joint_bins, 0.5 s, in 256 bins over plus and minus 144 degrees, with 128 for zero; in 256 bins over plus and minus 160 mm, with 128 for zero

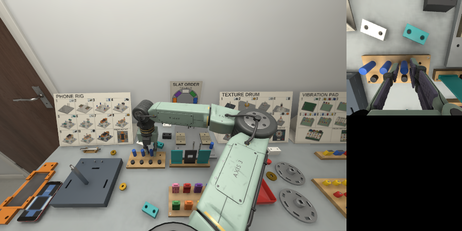R joints 45 105 -88 119 -76 85 74, 630 113 52, 0 0 -100, -1 -100 0, 27. Torso joints 611. Base. Head 0 36. Camera 244 0 556, 81 0 -59, 0 -100 0

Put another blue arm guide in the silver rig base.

128 128 128 128 128 128 128 21 128 128 128 128 128 128
